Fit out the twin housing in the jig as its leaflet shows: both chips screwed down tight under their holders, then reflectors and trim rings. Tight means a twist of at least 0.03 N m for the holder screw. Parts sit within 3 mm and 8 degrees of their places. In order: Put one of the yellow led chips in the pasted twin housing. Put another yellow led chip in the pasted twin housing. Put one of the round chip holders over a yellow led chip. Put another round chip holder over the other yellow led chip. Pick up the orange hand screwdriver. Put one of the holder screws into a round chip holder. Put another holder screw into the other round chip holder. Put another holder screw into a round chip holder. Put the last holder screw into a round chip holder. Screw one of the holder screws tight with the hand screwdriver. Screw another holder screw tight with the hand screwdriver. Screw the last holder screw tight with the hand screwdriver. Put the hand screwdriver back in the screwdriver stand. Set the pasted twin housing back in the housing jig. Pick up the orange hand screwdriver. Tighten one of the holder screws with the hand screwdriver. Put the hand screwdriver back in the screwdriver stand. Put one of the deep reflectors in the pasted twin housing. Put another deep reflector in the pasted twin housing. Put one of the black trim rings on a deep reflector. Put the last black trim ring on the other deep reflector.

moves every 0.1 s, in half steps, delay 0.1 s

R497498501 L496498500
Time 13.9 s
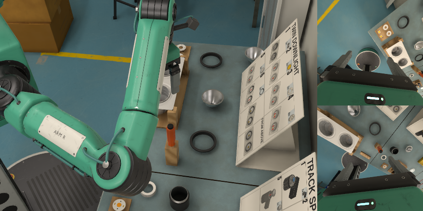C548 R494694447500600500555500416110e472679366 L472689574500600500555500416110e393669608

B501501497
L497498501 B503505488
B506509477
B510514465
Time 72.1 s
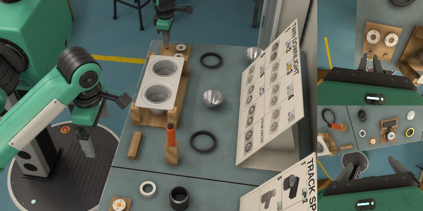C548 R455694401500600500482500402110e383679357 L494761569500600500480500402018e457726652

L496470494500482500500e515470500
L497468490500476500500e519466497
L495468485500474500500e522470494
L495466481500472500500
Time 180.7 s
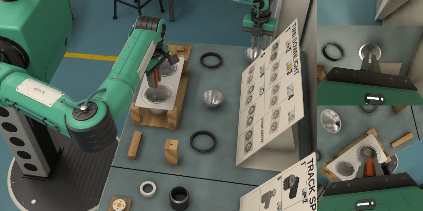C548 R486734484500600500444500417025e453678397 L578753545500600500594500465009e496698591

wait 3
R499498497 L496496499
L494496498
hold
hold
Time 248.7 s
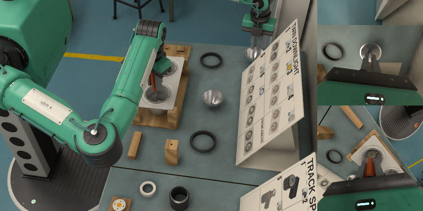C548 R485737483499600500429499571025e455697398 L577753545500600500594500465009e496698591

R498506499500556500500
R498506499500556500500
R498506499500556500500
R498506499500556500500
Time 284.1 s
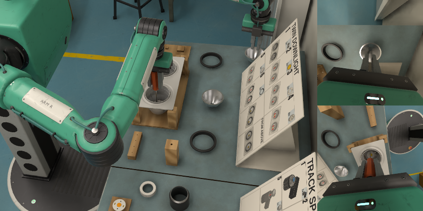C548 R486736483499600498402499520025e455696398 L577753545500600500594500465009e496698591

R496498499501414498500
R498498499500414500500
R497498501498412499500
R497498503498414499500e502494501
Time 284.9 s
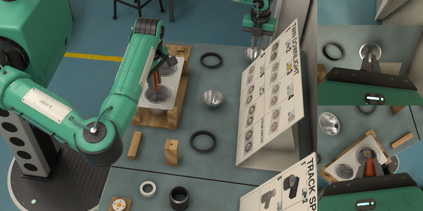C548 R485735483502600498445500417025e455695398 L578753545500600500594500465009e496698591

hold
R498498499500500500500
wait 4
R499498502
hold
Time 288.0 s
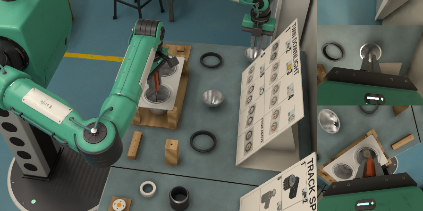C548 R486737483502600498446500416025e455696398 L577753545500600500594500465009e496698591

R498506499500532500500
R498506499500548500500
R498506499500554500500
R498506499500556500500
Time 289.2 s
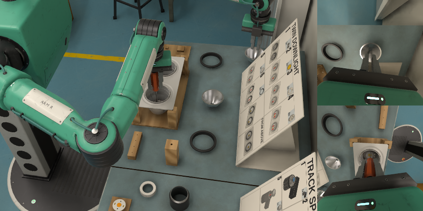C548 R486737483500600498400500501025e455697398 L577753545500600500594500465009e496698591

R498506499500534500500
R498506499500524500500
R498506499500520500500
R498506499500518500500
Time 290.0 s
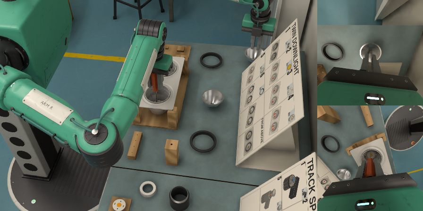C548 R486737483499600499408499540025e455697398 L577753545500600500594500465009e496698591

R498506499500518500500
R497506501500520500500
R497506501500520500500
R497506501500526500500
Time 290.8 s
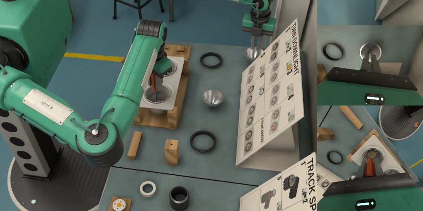C548 R486737483498600499431500572025e455698398 L577753545500600500594500465009e496698591

R498506499502534501500
R497506501500522500500
R497506501500520500500
R497506501500520500500
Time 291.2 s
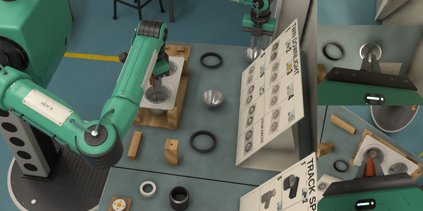C548 R486737483498600499452499588025e455698398 L577753545500600500594500465009e496698591

R496506500501518498500
R496506500501518498500
R498506499502518501500
R500506500501518503500
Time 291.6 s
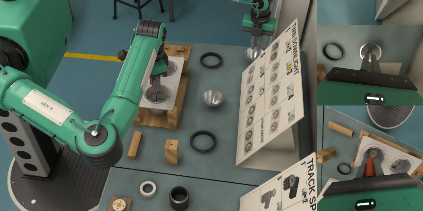C548 R485737483499600500465500594025e455698398 L577753545500600500594500465009e496698591

R496506500500518500500
R496506500500518500500
R496506500500518500500
R498506499501528503500
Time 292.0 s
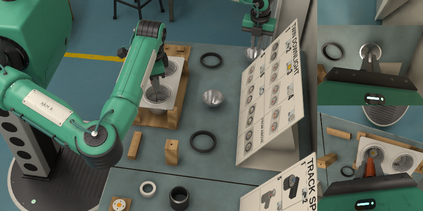C548 R485737483499600500477500597025e454698398 L577753545500600500594500465009e496698591

R496506499502542501500
R496506499502550501500
R497506501499554502500
R497506501499556502500
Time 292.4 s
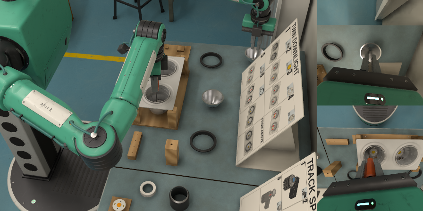C548 R485737483499600501504499600025e454699397 L577753545500600500594500465009e496698591

R499506502499556502500
R498506499502556501500
R498506499502556501500
R498500499500542500500
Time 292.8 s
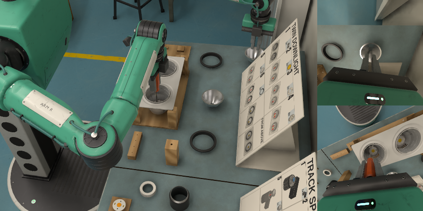C548 R485737483499600501543499590025e454699397 L577753545500600500594500465009e496698591

R496494499500516500500
R498494499500498500500
R498494499500492500500
R497494501498492499500
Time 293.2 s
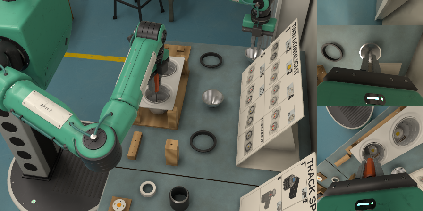C548 R485737483499600502557499582025e454699397 L578753545500600500594500465009e496699591

R497492501
R497494501
R498494499
R498494499
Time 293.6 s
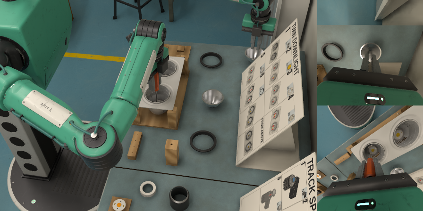C548 R485736483499600501554499584025e454699397 L577753545500600500594500465009e496698591

hold
R497498501
hold
hold
R498498499
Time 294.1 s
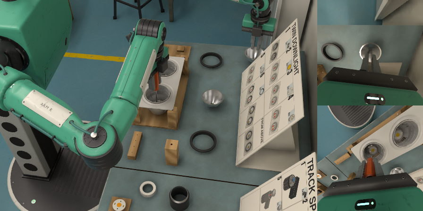C548 R485736483499600501554499584025e454698397 L577753545500600500594500465009e496698591

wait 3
R498498499500480500500
R498498499500446500500
R497498501500422500500e501472498
R497498501500414500500
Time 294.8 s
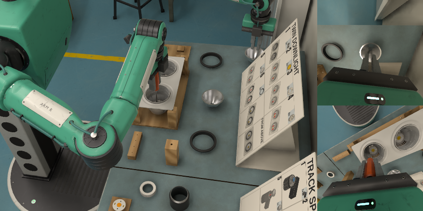C548 R485736483499600501539499592025e454698397 L577753545500600500594500465009e496698591

R496496499501414498500
R498500499500414500500
R499498497500414500500e503496503
R498498499500412500500 Le501502487
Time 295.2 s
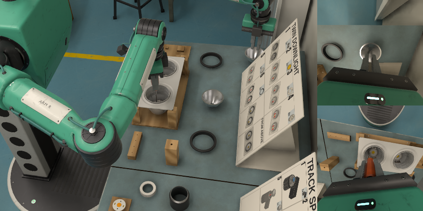C548 R485736483498600500477499597025e454695397 L577753545500600500594500465009e496698591

R499496502500412500500
R499496502500412500500
R496504499500412500500
R497498497501414498500
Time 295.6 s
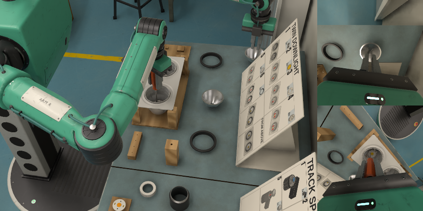C548 R486736483498600499423499563025e455693398 L577753545500600500594500465009e496698591

R498498499500414500500
R498498499500414500500
R499498502500412500500
R500498500500412500500
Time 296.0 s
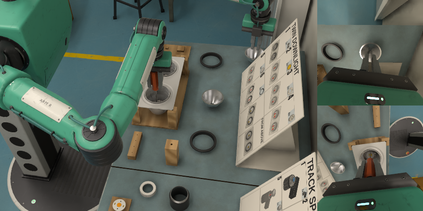C548 R486736483499600498400499505025e455694397 L577753545500600500594500465009e496699591

R500498500500414500500
R498498499500414500500
R496498500501412498500
R497498501500412500500
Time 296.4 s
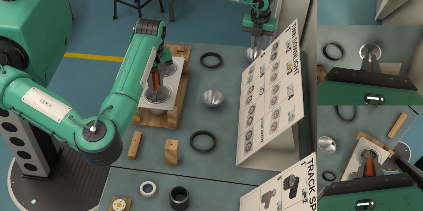C548 R486736483500600498417499445025e455694397 L577753545500600500594500465009e496699591

R498498499500432500500
R498498499500466500500
hold
R497498501
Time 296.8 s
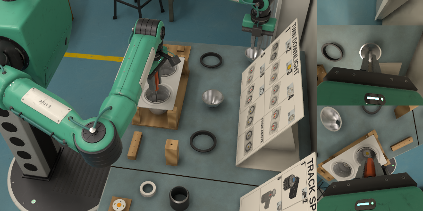C548 R486736483501600499451500413025e454695397 L577753545500600500594500465009e496699591

hold
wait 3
R497500501
R497502501
R498504499
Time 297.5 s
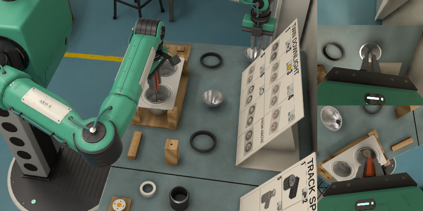C548 R486736483501600499452500413025e454695397 L577753545500600500594500465009e496699591

R498504499
R498504499
R497504501
R497504501
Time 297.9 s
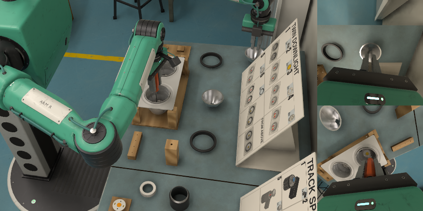C548 R486737483501600499452500413025e454695397 L577753545500600500594500465009e496699591

hold
R497504501500500500500
hold
R498502499
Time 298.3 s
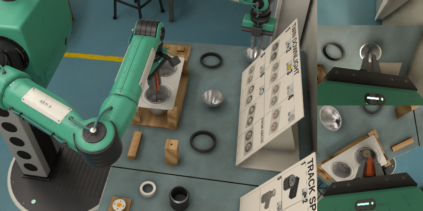C548 R486737483502600498452499413025e454695397 L577753545500600500594500465009e496699591

hold
R498504499
R498506499
hold
R498506499500512500500
R498506499500534500500
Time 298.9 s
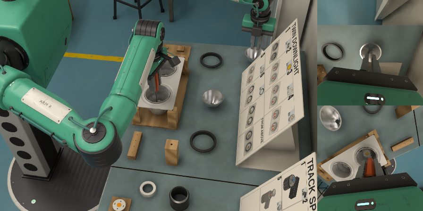C548 R486737483502600499452500413025e454695397 L577753545500600500594500465009e496699591

R498506499500548500500
R498506499500554500500
R498508499500548500500
R498508499500534500500
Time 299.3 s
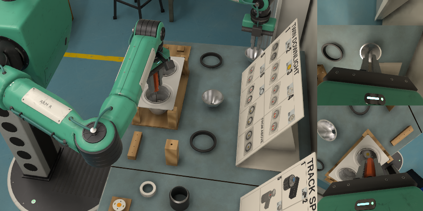C548 R486737483501600498428500431025e454696397 L577753545500600500594500465009e496699591

R498506499500524500500
R498506499500520500500
R498506499500518500500
R498506499500518500500
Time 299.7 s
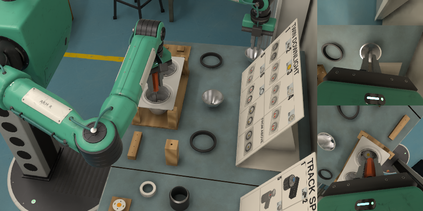C548 R486737483501600498415500447025e455696398 L577753545500600500594500465009e496699591

R498506499500520500500
R498508499500520500500
R498506499500518500500
R498506499500518500500
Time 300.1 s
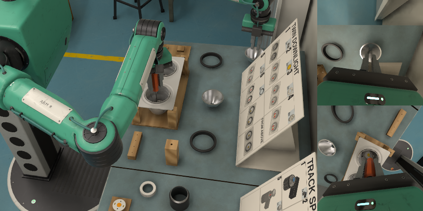C548 R486737483501600498409500459025e455696398 L577753545500600500594500465009e496699591

R498508499500518500500
R498506499500520500500
R497506501500528500500
R497506501500542500500
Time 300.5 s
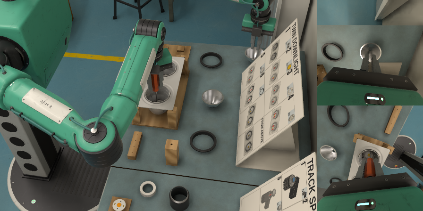C548 R486737483501600498404500471025e455696398 L577753545500600500594500465009e496699591

R497508501500550500500
R498508499502554501500
R498506499502556501500
R498506499502556501500
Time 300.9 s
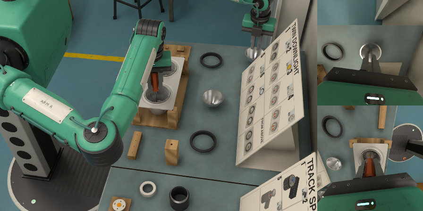C548 R486737483500600498400500504025e455696398 L577753545500600500594500465009e496699591

R497508501500554500500
R498508499500556500500
R498508499500556500500
R499506497502556501500
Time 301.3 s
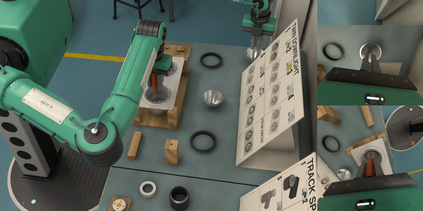C548 R486737483499600498409500542025e455697398 L577753545500600500594500465009e496699591

R497506501500556500500
R497506501500556500500
R497506501500548500500
R497506501500534500500
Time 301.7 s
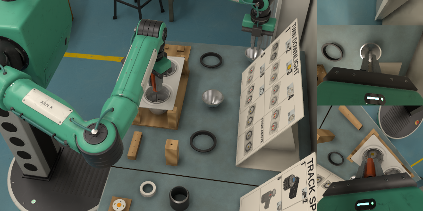C548 R486737483499600499433500575025e455697398 L577753545500600500594500465009e496699591

R496506499500524500500
R497506497502518501500
R497506497502518501500
R496506499500520500500
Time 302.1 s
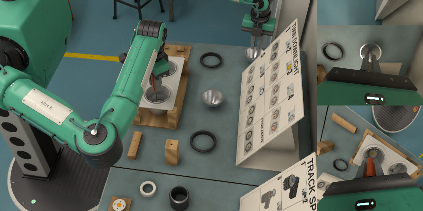C548 R486737483499600500449500586025e454697397 L577753545500600500594500465009e496699591

R496506499500520500500
R499506502499518502500
R499506502499518502500
R496506499500518500500
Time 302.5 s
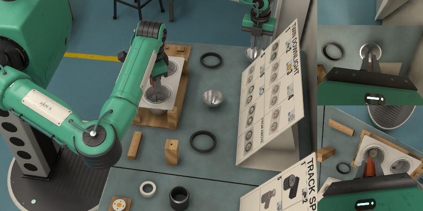C548 R486737483499600500461499592025e454697397 L577753545500600500594500465009e496699591

R497506501500520500500
R496506499500520500500
R496506499500526500500
R497506501500540500500
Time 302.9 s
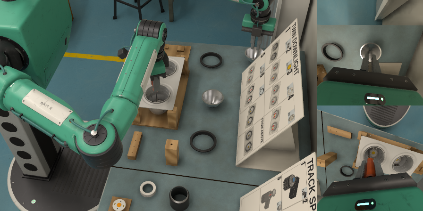C548 R486737483499600500475500597025e454697397 L577753545500600500594500465009e496699591

R499506502499552502500
R497506501500554500500
R499506497502556501500
R499506497502556501500
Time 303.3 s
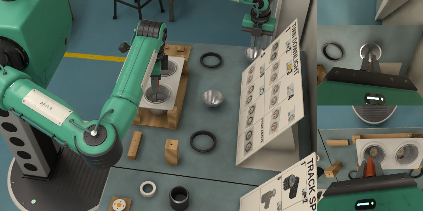C548 R485737483499600500507500600025e454698397 L577753545500600500594500465009e496699591

R498506499500556500500
R498506499498556499500
R497502501498540499500
R496496500
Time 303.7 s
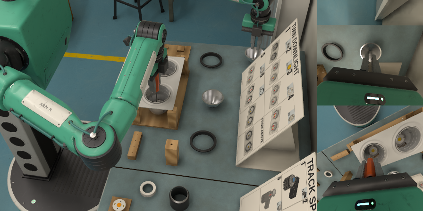C548 R485737483499600502546499589025e454698397 L577753545500600500594500465009e496699591

R496496499500498500500
R498496499500490500500
R498496499500492500500
R497494501
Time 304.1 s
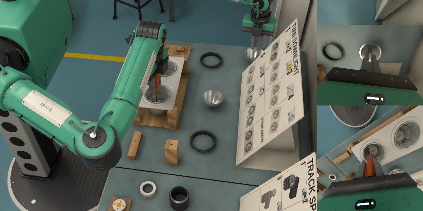C548 R485737483499600501550499587025e454698397 L578753545500600500594500465009e496699591

hold
R497494501
R498494499
hold
